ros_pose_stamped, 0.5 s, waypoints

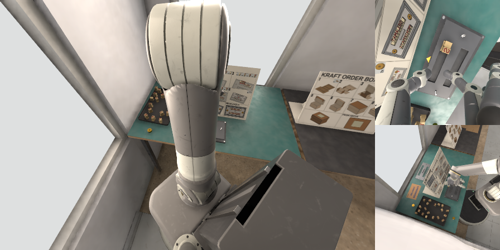R 302 -296 83, -9 -2 -100, -82 56 7, 28, tips 0 -27 176, 30 121 160, 0 24 178, -30 122 160. Base. Head -42 54. Camera -6 107 679, 43 -40 -81, -67 -74 0
pose: {position: {x: 0.3022, y: -0.2958, z: 0.0833}, orientation: {x: 0.467, y: -0.883, z: -0.013, w: 0.046}}
gripper: {position: 0.0276}
thumb: {thumb_x: 0.0000, thumb_y: -0.0267, thumb_z: 0.1758}
index: {index_x: 0.0303, index_y: 0.1212, index_z: 0.1601}
middle: {middle_x: 0.0000, middle_y: 0.0242, middle_z: 0.1782}
ring: {ring_x: -0.0303, ring_y: 0.1216, ring_z: 0.1595}
base: {forward: 0.0000, left: 0.0000, turn_left: 0.000}
head: {pan: -0.741, tilt: 0.944}

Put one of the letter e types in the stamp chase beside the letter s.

pose: {position: {x: 0.4355, y: -0.2134, z: 0.0828}, orientation: {x: 0.800, y: -0.596, z: 0.022, w: 0.057}}
gripper: {position: 0.0274}
thumb: {thumb_x: 0.0000, thumb_y: -0.0264, thumb_z: 0.1758}
index: {index_x: 0.0303, index_y: 0.1245, index_z: 0.1570}
middle: {middle_x: 0.0000, middle_y: 0.0237, middle_z: 0.1781}
ring: {ring_x: -0.0303, ring_y: 0.1238, ring_z: 0.1577}
base: {forward: 0.0001, left: 0.0000, turn_left: 0.000}
